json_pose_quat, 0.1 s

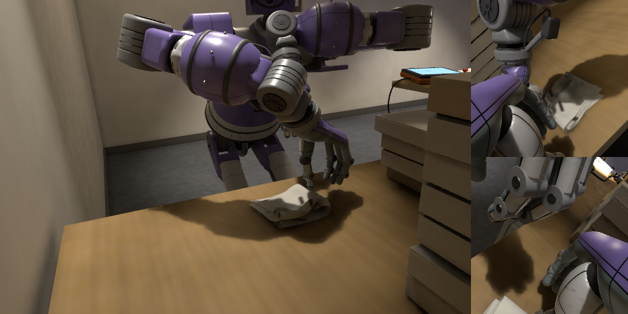R 522 -94 40, 0 0 -100, -20 98 0, 32, tips 15 24 124, 21 70 125, 4 70 126, -12 70 122. L 414 -111 120, 0 0 -100, -97 23 0, 30, tips 15 -24 124, 21 -69 125, 4 -70 125, -12 -70 121. Camera 1079 -459 331, -89 30 -34, 34 94 -6
{"right": {"position": [0.522, -0.094, 0.040], "rotation": [0.000, -0.100, 0.995, -0.001], "gripper": 0.032, "thumb": [0.015, 0.024, 0.124], "index": [0.021, 0.070, 0.125], "middle": [0.004, 0.070, 0.126], "ring": [-0.012, 0.070, 0.122]}, "left": {"position": [0.414, -0.111, 0.120], "rotation": [0.000, 0.621, -0.784, -0.003], "gripper": 0.030, "thumb": [0.015, -0.024, 0.124], "index": [0.021, -0.069, 0.125], "middle": [0.004, -0.070, 0.125], "ring": [-0.012, -0.070, 0.121]}}

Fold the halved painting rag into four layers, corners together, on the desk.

{"right": {"position": [0.521, -0.095, 0.073], "rotation": [0.000, -0.100, 0.995, 0.000], "index": [0.021, 0.071, 0.126], "ring": [-0.012, 0.071, 0.122]}, "left": {"gripper": 0.031, "index": [0.021, -0.070, 0.126]}}
